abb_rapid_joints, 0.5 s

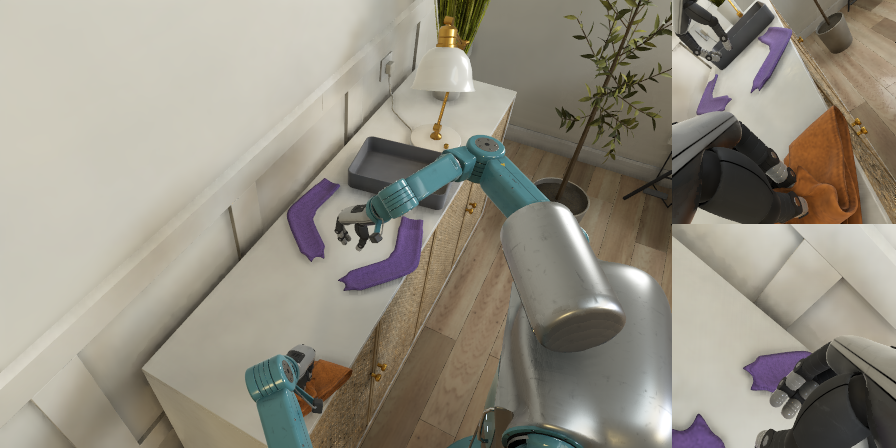R joints 103 56 -83 120 -123 89 -101, 546 -256 108, 0 0 -100, 96 -29 0, 23, tips 15 28 125, 21 66 125, 4 66 125. L joints 81 35 -63 92 94 -74 -38, 537 99 46, 0 0 -100, -5 100 0, 0, tips 15 -37 125, 21 -51 126, 4 -50 126. Torso joints 194. Base. Camera 296 571 1063, 23 -66 -72, -94 -33 0
T_ROB_R: MoveAbsJ [103.0,56.4,-82.5,120.0,-123.0,89.4,-100.9], vmax, fine, tool0;
T_ROB_R: g_MoveTo 23.0;
T_ROB_R: Set_thumb [15.2,27.9,124.6];
T_ROB_R: Set_index [21.3,66.1,125.2];
T_ROB_R: Set_middle [4.5,65.6,125.4];
T_ROB_L: MoveAbsJ [81.4,35.5,-62.9,91.8,94.1,-73.9,-37.5], vmax, fine, tool0;
T_ROB_L: g_MoveTo 0.0;
T_ROB_L: Set_thumb [15.2,-37.4,125.5];
T_ROB_L: Set_index [21.0,-51.2,125.9];
T_ROB_L: Set_middle [3.9,-49.9,125.6];
Set_torso [194.3];
Set_base [0.0,0.0,0.0];

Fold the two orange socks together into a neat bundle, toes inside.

T_ROB_R: MoveAbsJ [102.9,56.4,-82.6,119.9,-123.1,89.3,-100.9], vmax, fine, tool0;
T_ROB_R: g_MoveTo 23.6;
T_ROB_R: Set_thumb [15.3,27.3,124.9];
T_ROB_R: Set_index [21.5,65.6,125.8];
T_ROB_R: Set_middle [4.5,65.8,125.5];
T_ROB_L: MoveAbsJ [88.7,28.1,-65.1,94.3,88.1,-72.5,-16.6], vmax, fine, tool0;
T_ROB_L: Set_thumb [20.2,-78.4,102.5];
T_ROB_L: Set_index [17.4,-23.1,110.8];
T_ROB_L: Set_middle [4.9,-36.9,117.6];
